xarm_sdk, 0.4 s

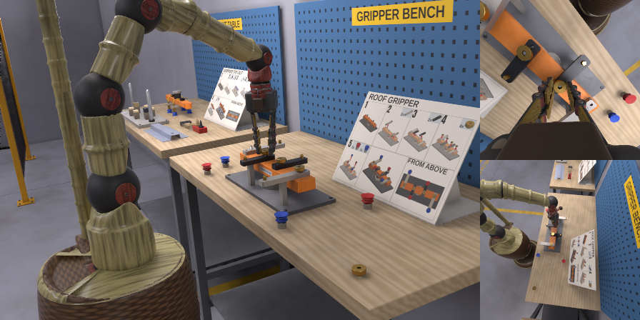R 533 155 125, 0 0 -100, -74 67 0, 28. Base. Camera -117 -1114 521, 39 88 -29, 90 -43 -8
arm.set_servo_cartesian([532.6, 155.5, 125.0, -180.0, -0.1, -132.3])
arm.set_gripper_position(179)
base.move(0.0, 0.0, 0.0)

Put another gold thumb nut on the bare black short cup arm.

arm.set_servo_cartesian([532.9, 157.1, 124.1, -179.9, 0.0, -151.6])
arm.set_gripper_position(275)
